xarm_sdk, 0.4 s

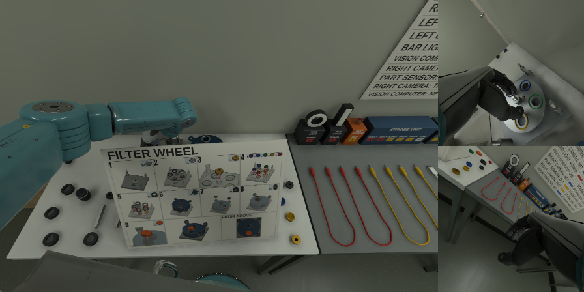R 142 -466 86, 0 0 -100, 100 0 0, 44, tips 15 17 124, 24 76 126, 7 77 125. L 506 302 42, 2 4 -100, 23 -97 -4, 39, tips 16 -18 123, 24 -71 126, 6 -72 125. Base. Head 10 52. Camera 122 14 616, 60 11 -79, 18 -98 0
right.set_servo_cartesian([141.9, -465.6, 86.2, 179.8, 0.0, 90.0])
right.set_gripper_position(390)
right.move_thumb(15.3, 17.2, 124.4)
right.move_index(23.9, 75.9, 125.6)
right.move_middle(6.9, 76.6, 125.4)
left.set_servo_cartesian([505.7, 301.6, 42.1, -177.8, -1.5, 13.4])
left.set_gripper_position(343)
left.move_thumb(15.7, -17.8, 123.5)
left.move_index(23.7, -71.3, 125.8)
left.move_middle(6.4, -71.7, 125.0)
base.move(0.0, 0.0, 0.0)
head.move(10.3, 52.1)

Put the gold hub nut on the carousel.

right.set_servo_cartesian([141.9, -465.9, 86.0, 179.8, 0.0, 90.0])
right.set_gripper_position(392)
right.move_thumb(15.2, 17.9, 124.4)
right.move_index(23.9, 76.1, 125.6)
right.move_middle(7.0, 76.7, 125.4)
left.set_servo_cartesian([519.6, 258.2, 95.6, -177.8, -0.8, 1.2])
left.set_gripper_position(320)
left.move_thumb(14.7, -22.0, 124.1)
left.move_middle(6.4, -72.0, 124.9)
base.move(0.0, -0.1, 0.0)
